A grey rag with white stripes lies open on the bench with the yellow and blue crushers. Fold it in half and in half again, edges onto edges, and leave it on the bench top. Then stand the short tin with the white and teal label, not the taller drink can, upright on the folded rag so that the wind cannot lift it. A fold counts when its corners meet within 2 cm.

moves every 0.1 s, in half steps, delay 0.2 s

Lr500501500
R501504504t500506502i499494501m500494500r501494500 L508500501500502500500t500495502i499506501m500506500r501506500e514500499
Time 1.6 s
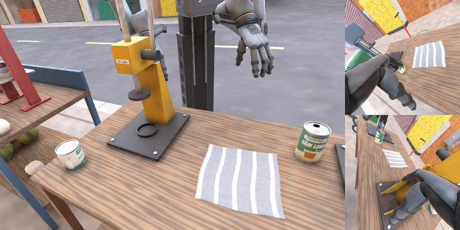C533 R478575444500600501529501404096t517487622i529606624m506607625r482607621e433449483 L559564411500600499470501595096t517513622i529394623m506393625r482393621e597555502

R503512510t500511502i499489501m500488500r501488500 L521500501500506500500t500489502i499511501m500512500r501512500e539498498
R508522519503498500500t500512501i499488501m500488500r501488500 L538500503500510500500i499512501m500512500r501512500e564494498
R511532527504496502500t500512500i499488500m500488500r501489500 L554500504500514500500t500489500i499512500m500512500r501512500e584488500
R518534529503496500500t500510500i499488500m500488500r501488500 L562502505501516502500t500490500i499512500m500512500r501512500e581488510
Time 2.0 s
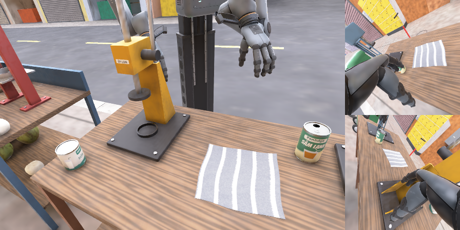C533 R479578447500600501530501405082t517498624i528595625m506596625r483596621e431451482 L564564412501600499474501597083t517503624i528405625m506404625r483404621e605554502

R527530525501494502500t500511500i499489500m500488500r501488500 L563502506501516502500t500490500i499511500m500512500r501511500e563494522
R536524520500492500500t500506500i500498500m500499500r501494500 L561502506500516500500t500490500i500504500m500505500r500505500e549498528
R542518518499490498500t501518499i499493500m500496500r500496500 L561502506500516500500t500497500i500503500m500504500r500504500
R545518516497490500500t500502500i500498500 L562500505501516502500t500498500r500502500
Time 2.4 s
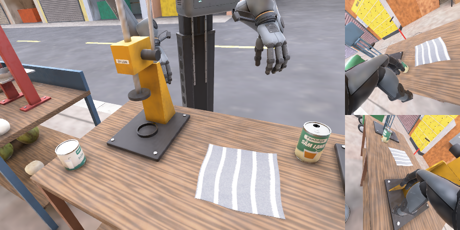C533 R483584452499600503533503406058t517509624i527583625m506584625r484583621e428459481 L575564413500600500485500599060t517493624i527417625m506416625r484416621e617553504

R545518516497490500500t500506499i500494499m500495499 L562500505501516502500t500499500i500502500m500501500
R545516516497490500500t499495500i500501500m500498500 L562502505500516500500t500488499i499507499m500503499
R545516516499490498500e485566509 L562502505500516500500t500500499i500501500m500501500
R541516514499492498500e485564514 L556502504500514500500t500492499i500504500m500503500
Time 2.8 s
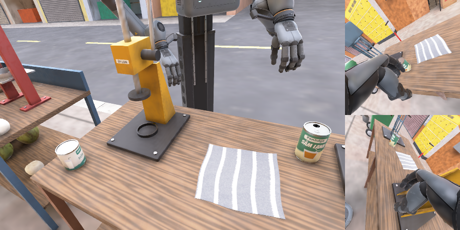C533 R494588456499600501541501409047t517516623i526578624m506581624r484581621e422475480 L590564414500600500499500600051t517487624i526421625m506419624r484419621e628552512

R531512511497494500500 L546500504500512500500t500504500i500496500m500499500
R521506507 L528500503500508500500m500499500
R508502501500498500500 L511500501
Li500499500
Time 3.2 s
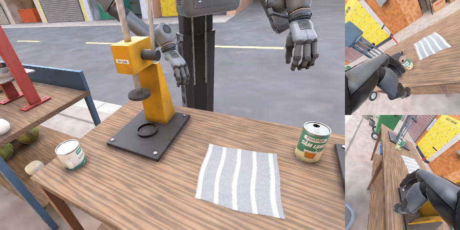C533 R501591458500600500545500411051t517513624i527580625m506581625r484581621e420485482 L600565415500600500508500600048t517484623i526421625m506420624r484419621e633550516

R500500500
hold
R502500499
R503502490497500500500
R505504474493500501500
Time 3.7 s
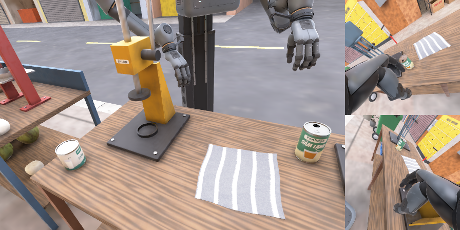C533 R501591458500600500546500411051t517513624i527580625m506581625r484581621e420487482 L600565415500600500508500600052t517487623i527419624m506419624r484419621e634550517

R507504457487502500500
R513504442484504499500
R517504424482504499500
R522502407477506500500
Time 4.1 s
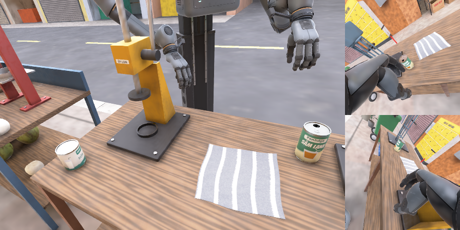C533 R503592451500600493545494411051t517513624i527580625m506581625r484581621e420492482 L600565415500600500508500600052t517487623i527419624m506419624r484419621e634550517

R523496393474510500500e513576497
R525492382472514499500e518584496
R526486374472516499500e527586489
R528478367473520498500e538590483
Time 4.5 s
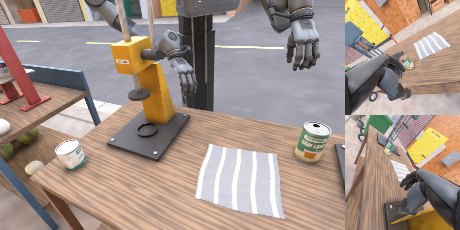C533 R507592429499597477540479411051t517513624i527581625m506581625r484581621e423508481 L600565415500600500508500600052t517487623i527419624m506419624r484419621e634550517

R527472365475524497500e549592482
R524468368479528496500e560592479
R521468374484530495500e570588476
R520470383489530496500e580582473
